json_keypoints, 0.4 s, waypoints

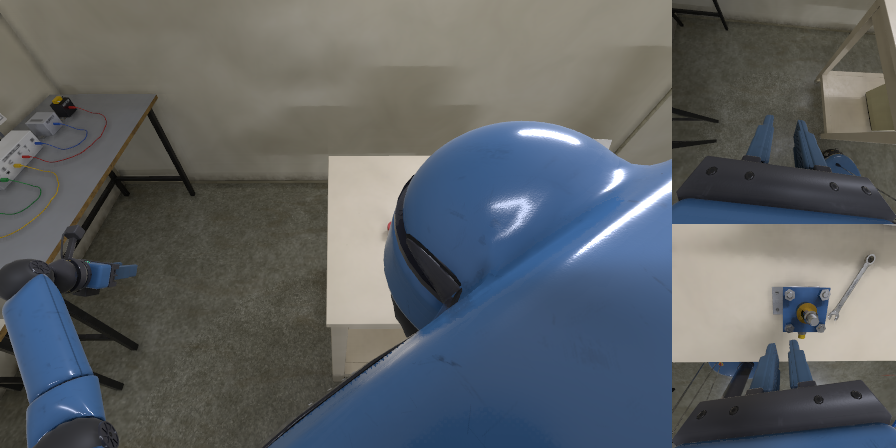R 28 -744 199, 0 0 -100, -61 -79 0, 17. L 723 10 207, 31 -48 -82, -84 -54 0, 30. Base. Head -48 52. Camera 81 -56 876, 41 -46 -79, -74 -67 0
{"right": {"points": [28.0, -743.6, 318.7, 39.2, -729.0, 198.7, 16.5, -758.6, 198.7]}, "left": {"points": [685.6, 67.2, 305.5, 701.5, -4.2, 207.1, 743.8, 23.2, 206.9]}, "base": [0.0, 0.0, 0.000], "head": [-0.839, 0.908]}

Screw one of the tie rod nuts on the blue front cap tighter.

{"right": {"points": [3.4, -760.8, 311.7, 21.2, -755.6, 191.7, -14.6, -766.2, 191.8]}, "left": {"points": [685.3, 66.8, 305.8, 701.2, -4.6, 207.4, 743.5, 22.8, 207.2]}, "base": [0.0, 0.3, 0.000], "head": [-0.837, 0.908]}
